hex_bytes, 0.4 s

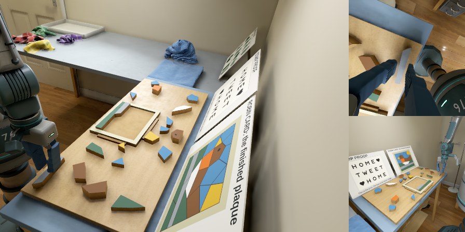R -320 495 424, 0 100 0, -97 0 26, 25. Camera 554, 5 58 81, 100 -9 0

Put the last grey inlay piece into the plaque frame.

7F17F980E800800800B8E
